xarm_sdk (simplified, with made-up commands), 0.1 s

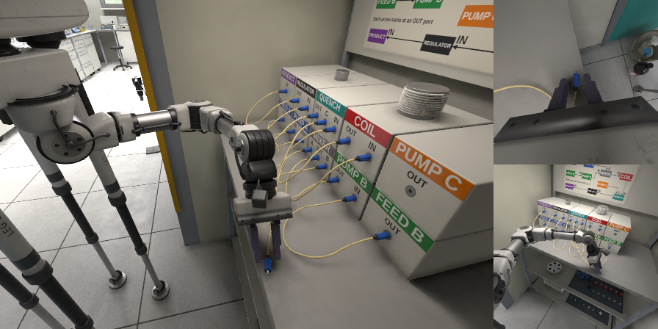R 751 -68 35, 24 -48 -85, -90 -44 0, 31. Base. Camera 787 -355 454, -22 80 -56, 97 26 0
arm.set_servo_cartesian([751.2, -68.2, 35.3, -179.7, -32.2, -64.2])
arm.set_gripper_position(236)
base.move(0.0, 0.0, 0.0)

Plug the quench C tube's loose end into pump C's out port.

arm.set_servo_cartesian([751.6, -68.3, 32.6, -179.7, -32.2, -64.2])
base.move(0.2, 0.1, 0.0)
